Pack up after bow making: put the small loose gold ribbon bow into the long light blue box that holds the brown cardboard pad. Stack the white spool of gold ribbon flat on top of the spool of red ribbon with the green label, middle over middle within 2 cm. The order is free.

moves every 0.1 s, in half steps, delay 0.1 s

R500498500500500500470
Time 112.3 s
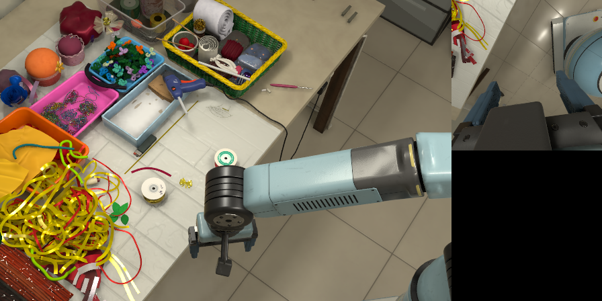C560 R518779355500600500599500515094e621679352

R498506509
R496518526500502500500
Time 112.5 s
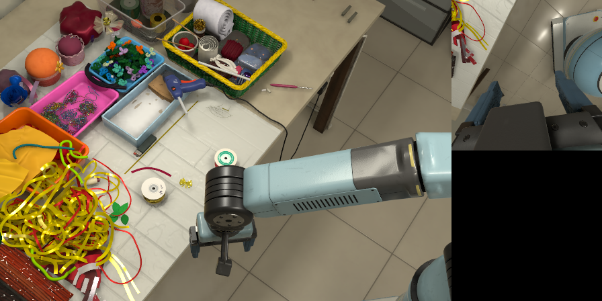C560 R518780355500600500599500515081e621679352

R492536547500504500500
R489552566500504500500
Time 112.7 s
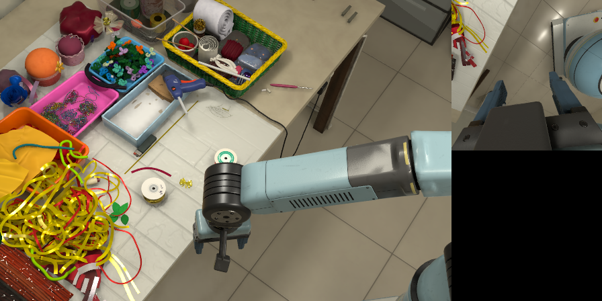C560 R517784360500600500599500514064e619680353

R486564579500504500500
R483568584500506500500
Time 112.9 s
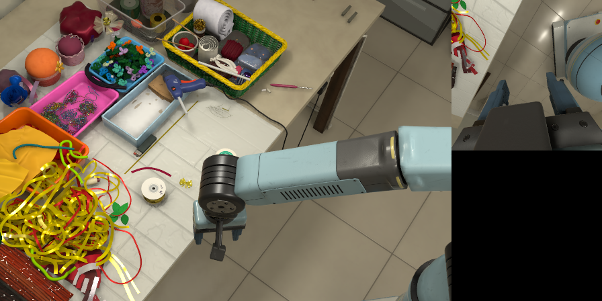C560 R516791368500600500599500513064e614682356

R482570586500506500500
R480570587501506501500
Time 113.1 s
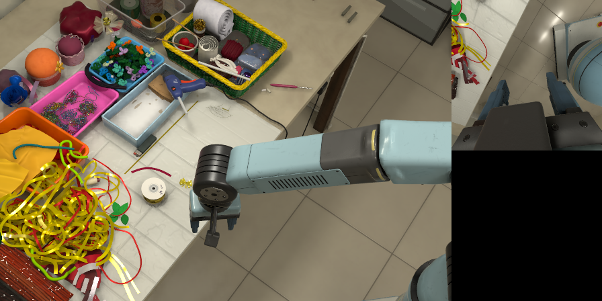C560 R514799377500600499599500510064e608684359

R482568589501506501500
R485566589
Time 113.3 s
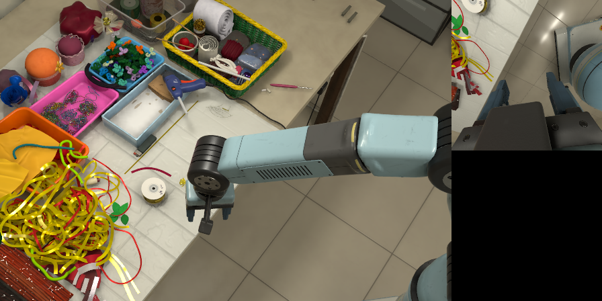C560 R512806387500600500600500508064e602688363

R485568589500504500500
R483568587500506500500
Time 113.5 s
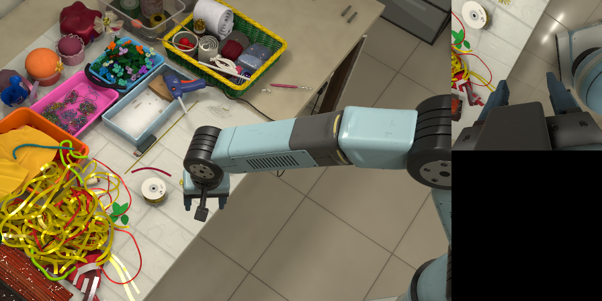C560 R510814396500600500600500507064e596691368

R483570587501506501500
R485570586501506501500
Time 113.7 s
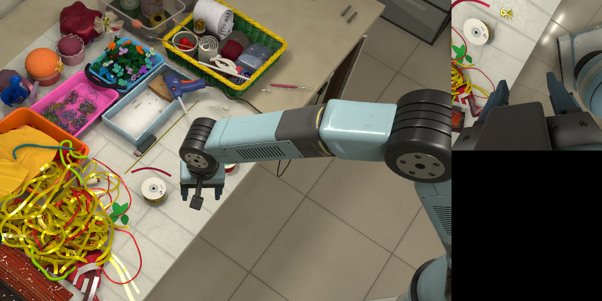C560 R508822406500600500600500505064e590696373

R486570584501506501500
R486572581500506500500
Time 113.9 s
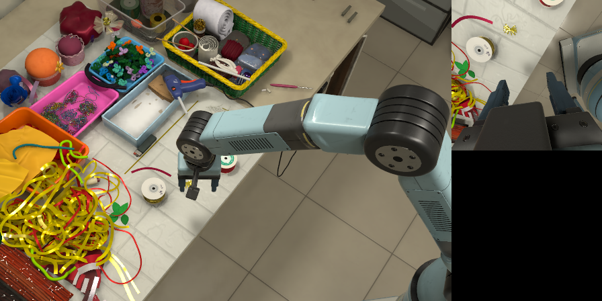C560 R507830415500600500600500502064e585701378

R486574579500504500500
R487576574501504501500
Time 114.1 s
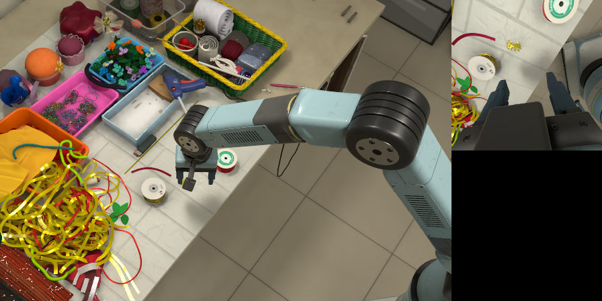C560 R505838423501600500600499501064e579707384

R489564560501504501500
R491550543501504501500
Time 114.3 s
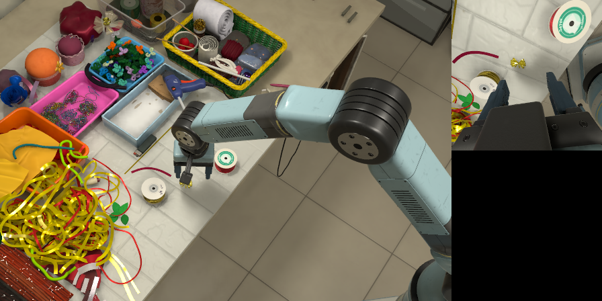C560 R504846430500600500600500499064e575713389

R494528524
hold
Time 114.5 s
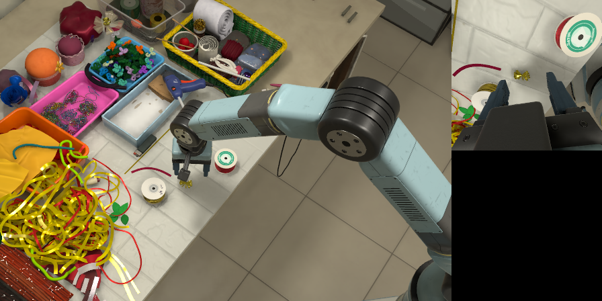C560 R503850433500600500600500498064e573716391

R500496500
R501496499500500500500
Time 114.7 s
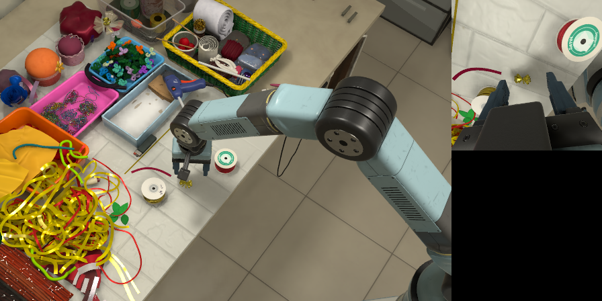C560 R503850434500600500600500498064e573716391

hold
R497498497500504500486
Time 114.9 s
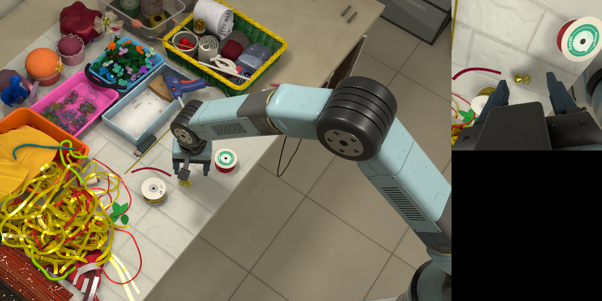C560 R503850434500600500600500498064e573716392

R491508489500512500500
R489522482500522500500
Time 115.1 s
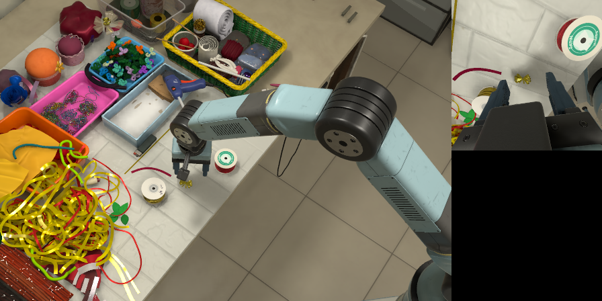C560 R502851433500600500600500494053e572717391

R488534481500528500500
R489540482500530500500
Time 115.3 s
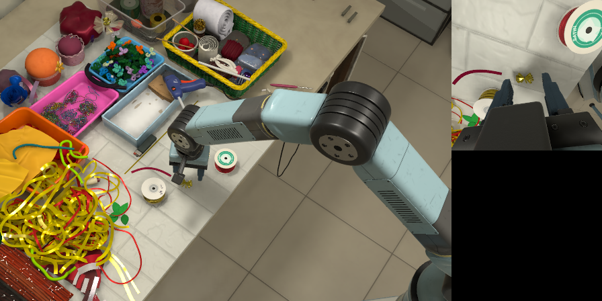C560 R501855431500600500599500484050e569719389

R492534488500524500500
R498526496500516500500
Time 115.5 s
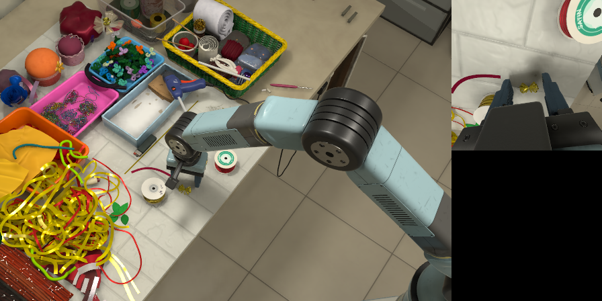C560 R500859429500600500597500475050e567721388

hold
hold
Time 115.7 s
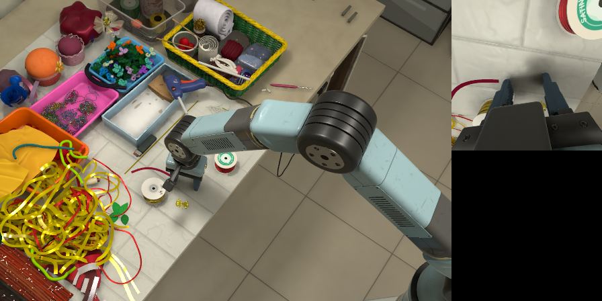C560 R500861430500600500596500472050e566723388

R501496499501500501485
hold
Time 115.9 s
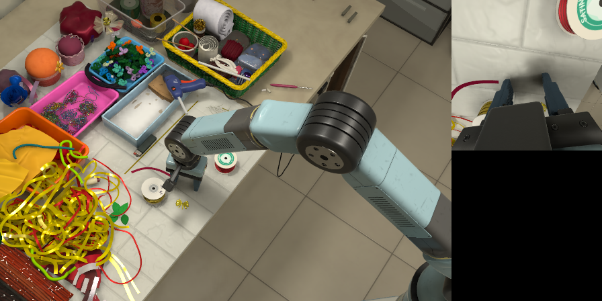C560 R500861429500600500596500472050e566722388

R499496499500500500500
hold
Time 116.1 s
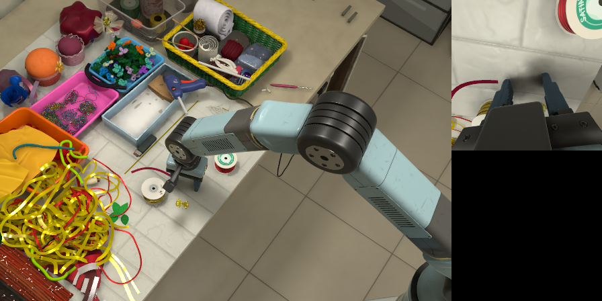C560 R500861429500600500596500472041e566722388

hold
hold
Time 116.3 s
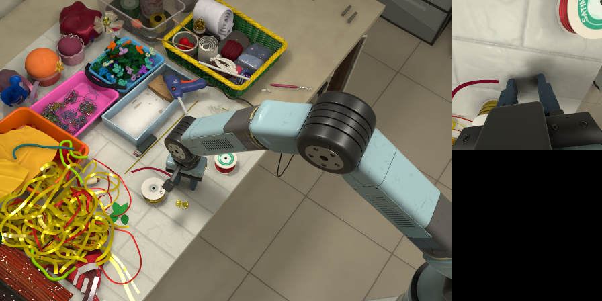C560 R500861429500600500596500472035e566722388

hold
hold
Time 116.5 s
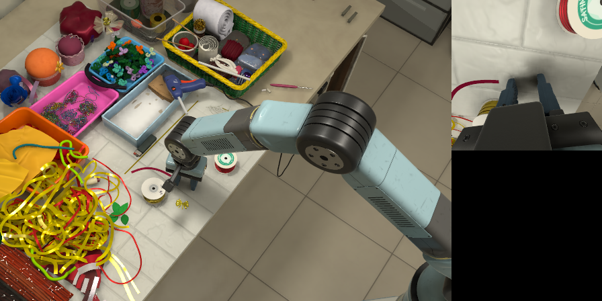C560 R500861429500600500596500472035e566722388

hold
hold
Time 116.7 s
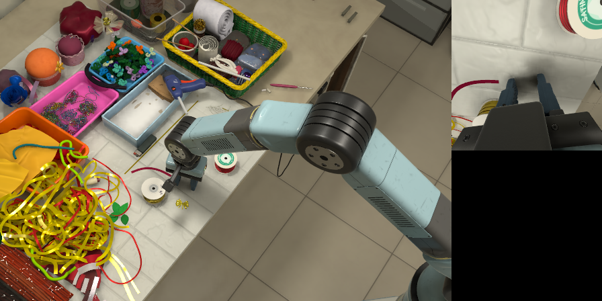C560 R500861429500600500596500472035e566722388

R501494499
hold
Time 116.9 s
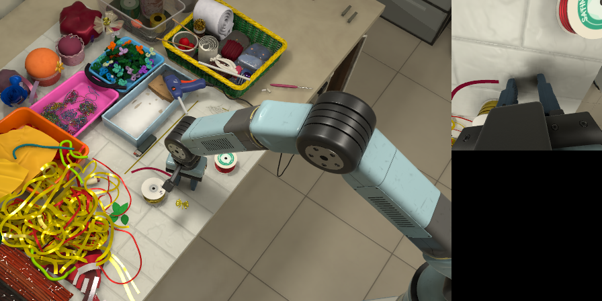C560 R500861429500600500596500472035e566722388

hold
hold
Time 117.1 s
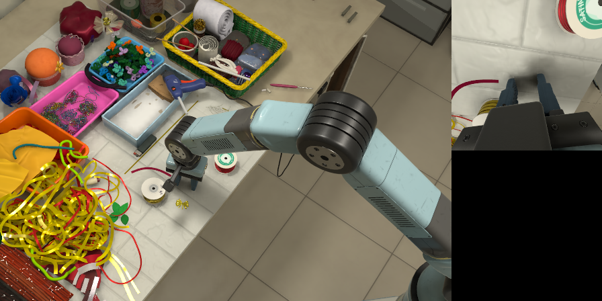C560 R500861429500600500596500472035e566722388

R500478494500500500512
R499462486
